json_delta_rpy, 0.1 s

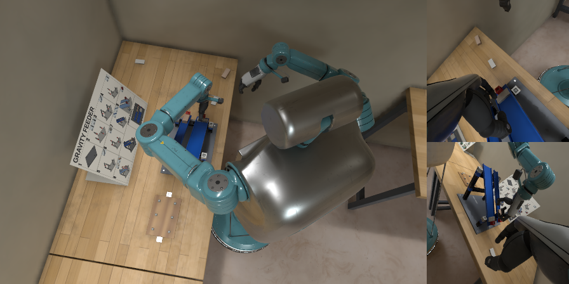R 411 -139 210, 0 0 -100, 25 97 0, 21, tips 15 22 125, 15 73 125, 6 43 74. L 419 85 152, -43 38 -82, -63 52 57, 20, tips 17 -22 106, 17 -71 107, 6 -44 74. Base. Camera -54 364 1282, 29 -22 -93, -50 -86 5

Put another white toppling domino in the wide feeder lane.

{"right": {"position": {"x": -0.9, "y": 0.5, "z": 0.0}, "rotation": {"roll": 0.0, "pitch": 0.0, "yaw": 0.5}, "grip": 0.23}, "left": {"position": {"x": 6.2, "y": 1.9, "z": 0.9}, "rotation": {"roll": -0.5, "pitch": -0.9, "yaw": 0.5}}}
